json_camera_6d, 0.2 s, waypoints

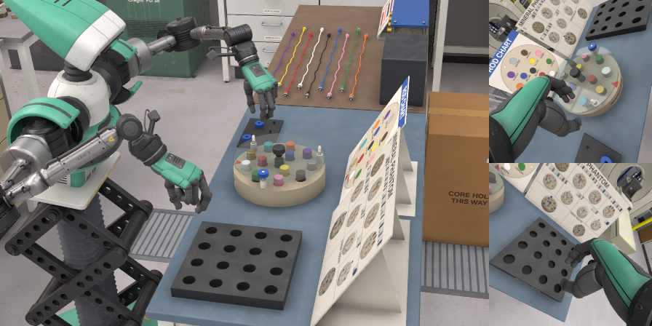R -122 91 1524, 5 86 51, 98 5 -19, 31, tips 15 24 124, 23 70 125, 6 70 125, -10 40 66, -22 39 59. L 39 -141 1955, 6 86 51, -56 -39 73, 40, tips 15 -20 124, 23 -76 125, 6 -75 125, -10 -40 66, -21 -39 59. Base. Camera 1039, -5 -85 -52
{"right": {"position": [-0.122, 0.091, 1.524], "rotation": [0.188, -0.513, 0.838, 0.981, 0.055, -0.186], "gripper": 0.031, "thumb": [0.015, 0.024, 0.124], "index": [0.023, 0.070, 0.125], "middle": [0.006, 0.070, 0.125], "ring": [-0.010, 0.040, 0.066], "little": [-0.022, 0.039, 0.059]}, "left": {"position": [0.039, -0.141, 1.955], "rotation": [-0.823, 0.328, -0.464, -0.565, -0.394, 0.725], "gripper": 0.040, "thumb": [0.015, -0.020, 0.124], "index": [0.023, -0.076, 0.125], "middle": [0.006, -0.075, 0.125], "ring": [-0.010, -0.040, 0.066], "little": [-0.021, -0.039, 0.059]}, "base": [0.000, 0.000, 0.000]}

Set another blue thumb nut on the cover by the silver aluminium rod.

{"right": {"position": [-0.122, 0.091, 1.523], "rotation": [0.188, -0.512, 0.838, 0.981, 0.054, -0.187], "gripper": 0.030, "thumb": [0.015, 0.024, 0.124], "index": [0.023, 0.069, 0.125], "middle": [0.006, 0.070, 0.125], "ring": [-0.010, 0.040, 0.066], "little": [-0.022, 0.039, 0.059]}, "left": {"position": [0.039, -0.164, 1.994], "rotation": [-0.713, 0.394, -0.581, -0.700, -0.341, 0.627], "gripper": 0.042, "thumb": [0.014, -0.019, 0.124], "index": [0.023, -0.075, 0.126], "middle": [0.006, -0.075, 0.126], "ring": [-0.010, -0.040, 0.067], "little": [-0.021, -0.039, 0.059]}, "base": [0.000, 0.000, 0.000]}
